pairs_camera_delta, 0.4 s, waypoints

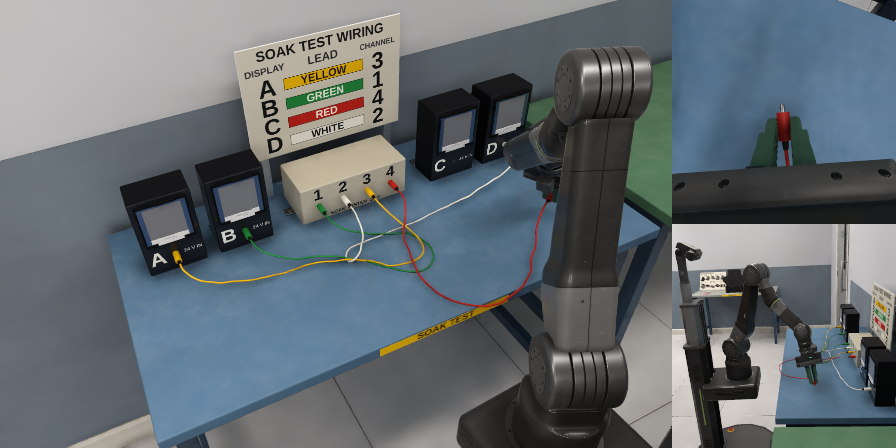R 495 -67 1308, 29 48 83, 79 37 -49, 13. Base. Camera 881, -5 -76 -65

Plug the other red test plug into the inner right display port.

position x=-72 y=-37 z=+16 rotation rx=-1.5 ry=-19.2 rz=-16.8 grip=-12 | base forward=+0 left=+0 turn_left=+0.0
